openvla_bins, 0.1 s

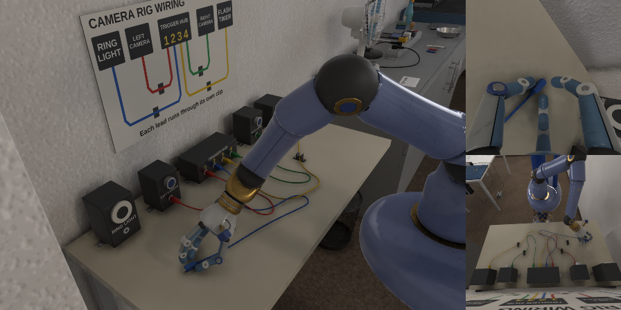R -96 246 832, -56 83 7, -78 -56 28, 31, tips 0 -24 146, 20 12 146, -21 12 147. Base. Camera 1456, -5 -84 -54

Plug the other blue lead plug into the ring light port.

128 129 129 128 128 128 57 128 128 128 128 128 128 128 128 128 128 128 128
